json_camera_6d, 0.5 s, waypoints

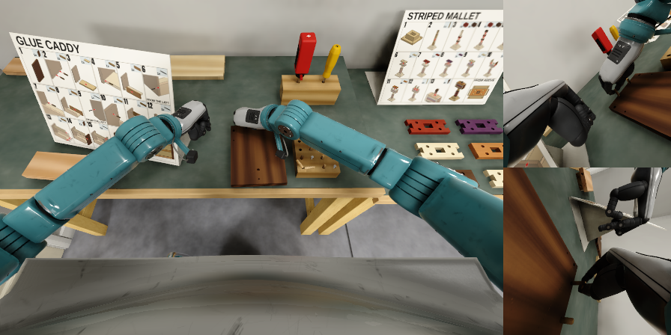R -14 -143 683, -2 -14 99, -97 -22 -5, 0, tips 14 41 124, 16 60 125, 6 44 68. L -125 -111 615, 19 19 96, -31 94 -13, 0, tips 21 -44 80, 18 -47 124, 6 -43 75. Base. Head 0 62. Camera 1384, 0 -47 -88
{"right": {"position": [-0.014, -0.143, 0.683], "rotation": [-0.230, 0.964, 0.131, -0.973, -0.225, -0.050], "gripper": 0.000, "thumb": [0.014, 0.041, 0.124], "index": [0.016, 0.060, 0.125], "middle": [0.006, 0.044, 0.068]}, "left": {"position": [-0.125, -0.111, 0.615], "rotation": [0.932, 0.271, -0.242, -0.307, 0.943, -0.127], "gripper": 0.000, "thumb": [0.021, -0.044, 0.080], "index": [0.018, -0.047, 0.124], "middle": [0.006, -0.043, 0.075]}, "base": [0.000, 0.000, 0.000], "head": [-0.001, 1.081]}

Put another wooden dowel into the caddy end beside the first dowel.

{"right": {"position": [-0.015, -0.140, 0.688], "rotation": [-0.230, 0.964, 0.131, -0.973, -0.225, -0.051], "gripper": 0.001, "thumb": [0.014, 0.044, 0.123], "index": [0.016, 0.057, 0.124], "middle": [0.006, 0.043, 0.069]}, "left": {"position": [-0.125, -0.111, 0.615], "rotation": [0.932, 0.271, -0.242, -0.307, 0.943, -0.127], "gripper": 0.000, "thumb": [0.021, -0.044, 0.080], "index": [0.017, -0.048, 0.124], "middle": [0.006, -0.043, 0.075]}, "base": [0.000, 0.000, 0.000], "head": [-0.002, 1.080]}
